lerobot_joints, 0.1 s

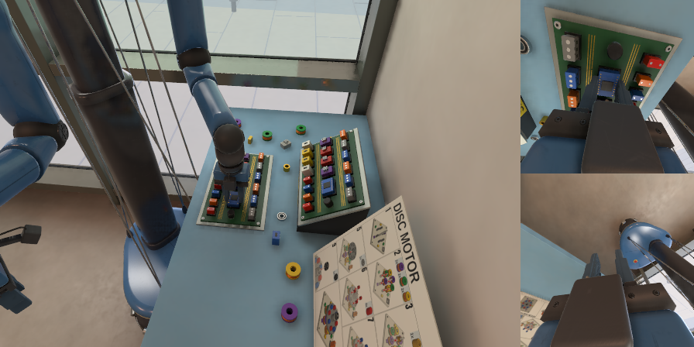R joints 40 -5 116 0 -112 51, 322 -418 187, 0 0 -100, -100 1 0, 30. L joints -23 -11 95 0 -84 -29, 332 106 35, 0 0 -100, -79 -61 0, 33. Torso joints 827. Base. Camera 817 -278 761, -49 50 -72, 72 70 0
{"right_j1.pos": 39.8, "right_j2.pos": -4.7, "right_j3.pos": 116.4, "right_j4.pos": -0.1, "right_j5.pos": -111.7, "right_j6.pos": 50.5, "right_grip.pos": 32, "left_j1.pos": -23.4, "left_j2.pos": -11.5, "left_j3.pos": 95.4, "left_j4.pos": 0.0, "left_j5.pos": -84.1, "left_j6.pos": -29.1, "left_grip.pos": 35, "t1.pos": 827.2, "forward.pos": 0.0, "left.pos": 0.0, "turn_left.pos": 0.0}

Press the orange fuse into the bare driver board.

{"right_j1.pos": 39.8, "right_j2.pos": -4.6, "right_j3.pos": 116.4, "right_j4.pos": -0.1, "right_j5.pos": -111.7, "right_j6.pos": 50.5, "right_grip.pos": 32, "left_j1.pos": -23.4, "left_j2.pos": -11.5, "left_j3.pos": 95.4, "left_j4.pos": 0.1, "left_j5.pos": -84.1, "left_j6.pos": -29.2, "left_grip.pos": 0, "t1.pos": 827.1, "forward.pos": 0.0, "left.pos": 0.0, "turn_left.pos": 0.0}
